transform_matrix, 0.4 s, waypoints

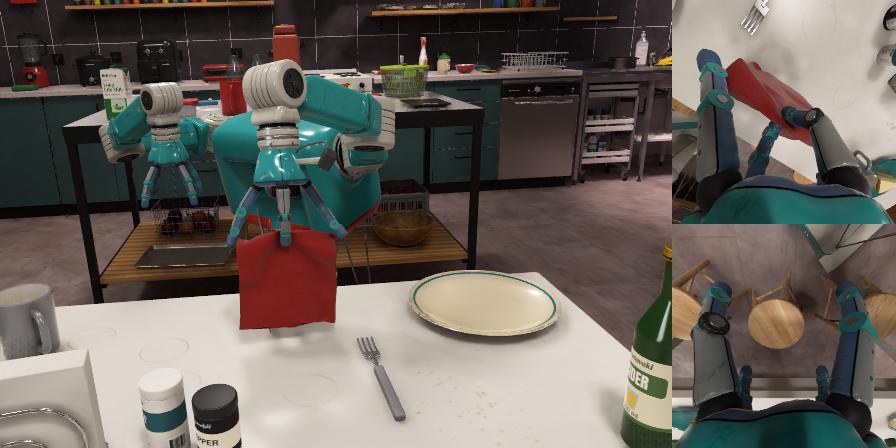R 447 9 102, 0 0 -100, 0 100 0, 126, tips 0 -73 123, 72 0 123, 0 72 123, -72 0 123. L 624 528 156, 15 17 -97, 67 71 23, 0, tips 0 6 123, 82 0 120, 0 -7 122, -75 0 122. Camera 1182 1079 426, -74 -60 -31, -62 78 -3
right matrix: -1.000 -0.001 0.001 0.447 -0.001 1.000 -0.004 0.009 -0.001 -0.004 -1.000 0.102; gripper: 0.126; thumb: 0.000 -0.073 0.123; index: 0.072 0.000 0.123; middle: 0.000 0.072 0.123; ring: -0.072 0.000 0.123
left matrix: -0.728 0.669 0.153 0.624 0.686 0.708 0.166 0.528 0.002 0.226 -0.974 0.156; gripper: 0.000; thumb: 0.000 0.006 0.123; index: 0.082 0.000 0.120; middle: 0.000 -0.007 0.122; ring: -0.075 0.000 0.122

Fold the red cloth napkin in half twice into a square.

left matrix: -0.727 0.668 0.157 0.626 0.686 0.707 0.173 0.530 0.004 0.234 -0.972 0.159; thumb: 0.000 -0.026 0.094; index: 0.085 0.000 0.117; middle: 0.000 0.034 0.078; ring: -0.076 0.000 0.122
